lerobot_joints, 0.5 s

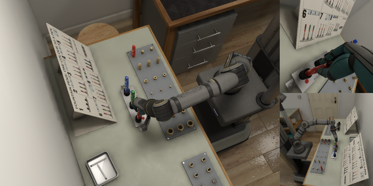R joints -45 40 -48 65 -8 79 80, 562 47 966, 0 0 -100, 30 -95 0, 5, tips 13 30 104, 18 49 105, 3 45 105. Torso joints 434. Base. Camera 776 476 2148, -19 -39 -90, -92 38 3
{"j1.pos": -45.1, "j2.pos": 39.5, "j3.pos": -48.2, "j4.pos": 64.9, "j5.pos": -7.7, "j6.pos": 78.5, "j7.pos": 79.6, "grip.pos": 6, "thumb_x.pos": 13.1, "thumb_y.pos": 29.9, "thumb_z.pos": 103.8, "index_x.pos": 17.8, "index_y.pos": 48.9, "index_z.pos": 104.7, "middle_x.pos": 3.3, "middle_y.pos": 45.4, "middle_z.pos": 104.9, "t1.pos": 434.1, "forward.pos": 0.0, "left.pos": 0.0, "turn_left.pos": 0.0}

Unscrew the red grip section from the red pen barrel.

{"j1.pos": -43.7, "j2.pos": 17.1, "j3.pos": -39.4, "j4.pos": 91.1, "j5.pos": -10.7, "j6.pos": 43.7, "j7.pos": 37.0, "grip.pos": 0, "thumb_x.pos": 14.1, "thumb_y.pos": 42.0, "thumb_z.pos": 99.8, "index_x.pos": 17.5, "index_y.pos": 40.6, "index_z.pos": 101.9, "middle_x.pos": 3.3, "middle_y.pos": 41.6, "middle_z.pos": 103.0, "t1.pos": 434.1, "forward.pos": 0.1, "left.pos": 0.0, "turn_left.pos": 0.0}
